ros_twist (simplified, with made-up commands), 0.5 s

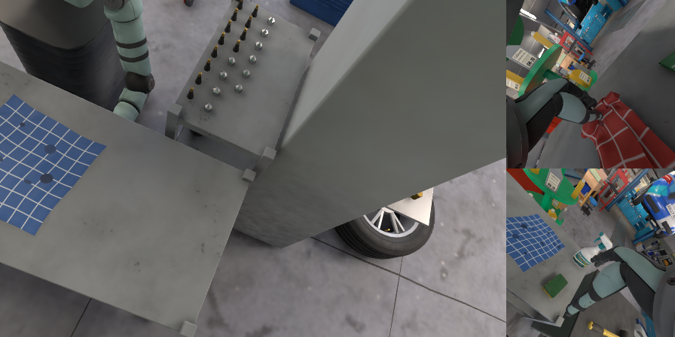R 405 23 1200, 0 0 -100, 100 0 0, 81, tips 13 -10 103, 18 89 104, 3 90 105. L 608 354 597, 30 9 -95, -95 -5 -30, 1, tips 13 -30 106, 19 -43 106, 3 -42 107. Camera 775 655 1765, -43 11 -90, -33 90 27

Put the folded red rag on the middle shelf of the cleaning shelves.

right_twist: {linear: {x: 0.000, y: 0.000, z: 0.000}, angular: {x: 0.00, y: 0.00, z: 0.00}}
right_gripper: {position: 0.081}
right_thumb: {thumb_x: 0.000, thumb_y: 0.000, thumb_z: 0.000}
right_index: {index_x: 0.000, index_y: 0.000, index_z: 0.000}
right_middle: {middle_x: 0.000, middle_y: 0.000, middle_z: 0.000}
left_twist: {linear: {x: 0.012, y: 0.001, z: -0.049}, angular: {x: -0.03, y: 0.27, z: -0.02}}
left_gripper: {position: 0.000}
left_thumb: {thumb_x: 0.000, thumb_y: 0.000, thumb_z: 0.000}
left_index: {index_x: 0.000, index_y: 0.000, index_z: 0.000}
left_middle: {middle_x: 0.000, middle_y: 0.000, middle_z: 0.000}
